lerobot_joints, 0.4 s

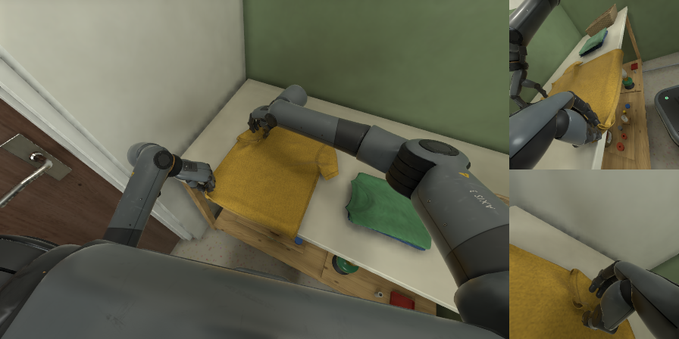R joints 67 21 -76 68 69 -40 5, 646 100 836, 0 0 -100, 55 84 0, 34, tips 17 21 124, 26 72 125, 6 72 125, -15 73 121. L joints -17 21 1 128 53 -88 -52, 384 241 805, 0 0 -100, -43 90 0, 0, tips 17 -43 124, 25 -60 124, 6 -55 127, -13 -51 121. Torso joints 660. Base. Head 11 57. Camera 119 14 1401, 53 11 -84, 20 -98 0
{"right_j1.pos": 67.1, "right_j2.pos": 20.6, "right_j3.pos": -75.9, "right_j4.pos": 67.7, "right_j5.pos": 69.4, "right_j6.pos": -40.4, "right_j7.pos": 5.1, "right_grip.pos": 35, "right_thumb_x.pos": 16.7, "right_thumb_y.pos": 21.5, "right_thumb_z.pos": 123.6, "right_index_x.pos": 25.8, "right_index_y.pos": 71.8, "right_index_z.pos": 124.6, "right_middle_x.pos": 5.6, "right_middle_y.pos": 71.7, "right_middle_z.pos": 124.6, "right_ring_x.pos": -14.9, "right_ring_y.pos": 72.5, "right_ring_z.pos": 121.4, "left_j1.pos": -16.8, "left_j2.pos": 20.7, "left_j3.pos": 1.3, "left_j4.pos": 128.2, "left_j5.pos": 52.7, "left_j6.pos": -88.0, "left_j7.pos": -52.1, "left_grip.pos": 0, "left_thumb_x.pos": 17.4, "left_thumb_y.pos": -43.4, "left_thumb_z.pos": 123.9, "left_index_x.pos": 24.7, "left_index_y.pos": -60.3, "left_index_z.pos": 123.9, "left_middle_x.pos": 5.6, "left_middle_y.pos": -54.7, "left_middle_z.pos": 127.0, "left_ring_x.pos": -12.9, "left_ring_y.pos": -51.0, "left_ring_z.pos": 120.9, "t1.pos": 660.4, "forward.pos": 0.0, "left.pos": 0.0, "turn_left.pos": 0.0, "pan.pos": 11.4, "tilt.pos": 57.4}

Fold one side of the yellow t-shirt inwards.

{"right_j1.pos": 65.4, "right_j2.pos": 17.8, "right_j3.pos": -76.3, "right_j4.pos": 62.9, "right_j5.pos": 70.4, "right_j6.pos": -38.2, "right_j7.pos": 1.3, "right_grip.pos": 35, "right_thumb_x.pos": 16.5, "right_thumb_y.pos": 20.8, "right_thumb_z.pos": 123.4, "right_index_x.pos": 26.1, "right_index_y.pos": 72.7, "right_index_z.pos": 124.4, "right_middle_x.pos": 5.6, "right_middle_y.pos": 71.6, "right_middle_z.pos": 124.6, "right_ring_x.pos": -15.1, "right_ring_y.pos": 72.6, "right_ring_z.pos": 121.4, "left_j1.pos": -16.9, "left_j2.pos": 20.7, "left_j3.pos": 1.3, "left_j4.pos": 128.2, "left_j5.pos": 52.6, "left_j6.pos": -88.0, "left_j7.pos": -52.1, "left_grip.pos": 0, "left_thumb_x.pos": 20.9, "left_thumb_y.pos": -72.6, "left_thumb_z.pos": 109.6, "left_index_x.pos": 24.1, "left_index_y.pos": -47.3, "left_index_z.pos": 119.2, "left_middle_x.pos": 5.6, "left_middle_y.pos": -40.4, "left_middle_z.pos": 120.4, "left_ring_x.pos": -12.6, "left_ring_y.pos": -51.5, "left_ring_z.pos": 120.9, "t1.pos": 660.5, "forward.pos": 0.0, "left.pos": 0.0, "turn_left.pos": 0.0, "pan.pos": 11.4, "tilt.pos": 57.4}
